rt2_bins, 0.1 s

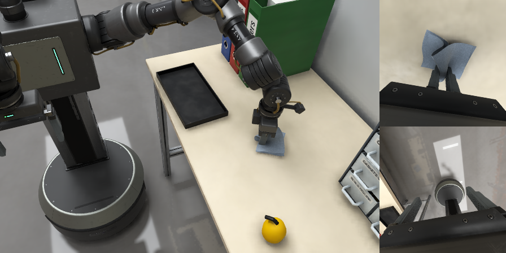R 505 13 250, 0 0 -100, 0 -100 0, 110. L 507 625 14, 1 1 -100, 86 -50 0, 15. Camera 1011 196 769, -62 22 -75, 34 94 0

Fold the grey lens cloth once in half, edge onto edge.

0 128 128 128 128 128 128 0 128 128 129 128 128 128 147
